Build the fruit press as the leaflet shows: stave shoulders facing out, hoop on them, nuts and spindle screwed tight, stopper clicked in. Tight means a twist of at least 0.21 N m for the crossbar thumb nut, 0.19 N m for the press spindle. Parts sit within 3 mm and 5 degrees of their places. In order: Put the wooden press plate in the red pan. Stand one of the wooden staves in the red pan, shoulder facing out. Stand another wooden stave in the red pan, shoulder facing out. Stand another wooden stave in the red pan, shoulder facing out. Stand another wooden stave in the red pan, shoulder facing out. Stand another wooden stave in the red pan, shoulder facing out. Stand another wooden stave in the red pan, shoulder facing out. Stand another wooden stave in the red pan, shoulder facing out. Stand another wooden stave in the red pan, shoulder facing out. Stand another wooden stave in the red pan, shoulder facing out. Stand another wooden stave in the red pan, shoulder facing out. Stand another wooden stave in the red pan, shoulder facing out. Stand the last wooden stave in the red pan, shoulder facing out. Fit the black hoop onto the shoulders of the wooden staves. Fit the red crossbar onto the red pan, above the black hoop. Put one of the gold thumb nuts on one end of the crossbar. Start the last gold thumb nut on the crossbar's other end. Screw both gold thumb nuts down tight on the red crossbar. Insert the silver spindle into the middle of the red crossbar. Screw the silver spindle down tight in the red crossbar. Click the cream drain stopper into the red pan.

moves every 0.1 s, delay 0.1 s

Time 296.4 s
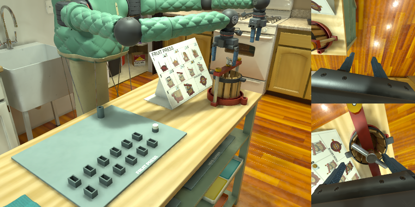C527 R583605575501600500570500428109e466555522 L644592632500600500574500568050e588548747

R467499523
R477500534
R495500541
R510500539
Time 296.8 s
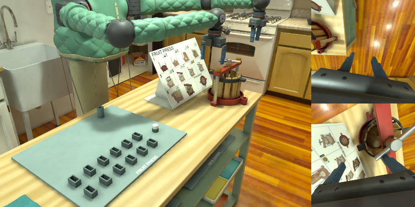C527 R574606586501600500570500428110e464556521 L644592632500600500574500568050e588548747

R526500531
R535499517
R536499499
R532499483
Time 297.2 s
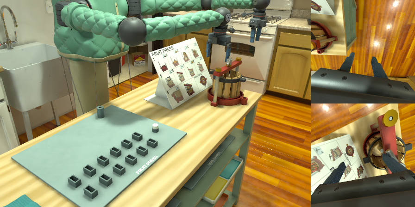C527 R587606594500600500570500428109e475556531 L644593632500600500574500568050e588548747

R521499470
R509499465
R496498466
R488498473
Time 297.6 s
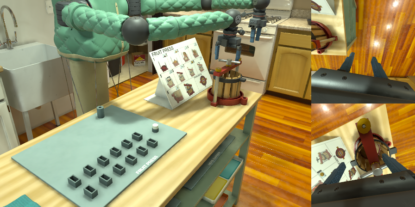C527 R592607582500600501570500428109e475556530 L644592632500600500574500568050e588548747

R484498481
R484498489
R490498495500497500500
R497498498500492500500
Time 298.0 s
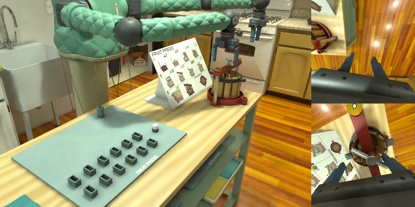C527 R587606576501600501571500430109e469556525 L644592632500600500574500568050e588548747

R504498499500484500500
R506498498500478500500
R507498498500473500500
R507498497500472500500
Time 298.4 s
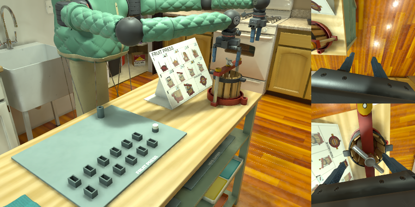C527 R589606575500600501588500453109e471555527 L644593632500600500574500568050e588548747

R507498497500472500500
R506499497500474500500
R505499498500480499500
R503498499500487499500
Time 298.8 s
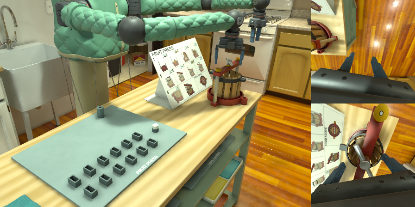C527 R592607574500600501599500487109e473555529 L644592632500600500574500568050e588548747

R501498500500493500500
hold
hold
hold
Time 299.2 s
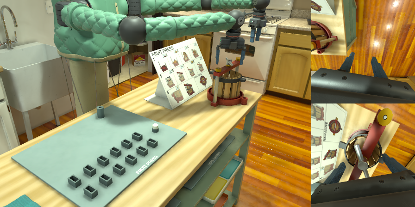C527 R593607574500600501600500493109e474555529 L644592632500600500574500568050e588548747

hold
hold
R499498501
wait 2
R498498500
hold
R498498500500500500460
